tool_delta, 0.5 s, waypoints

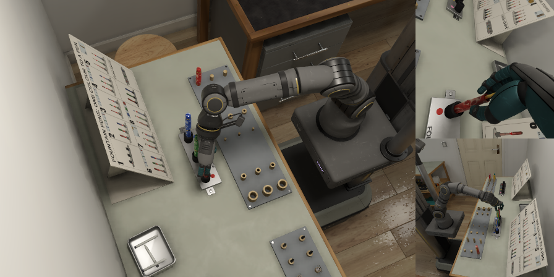R 35 1184 479, 0 100 1, -23 1 -97, 21, tips 13 23 104, 18 57 105, 3 57 105. Base. Camera 2148, 3 90 43, 100 -3 0

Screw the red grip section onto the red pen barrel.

R500499501499501456501t500500500i500500500m500499500 B500500500
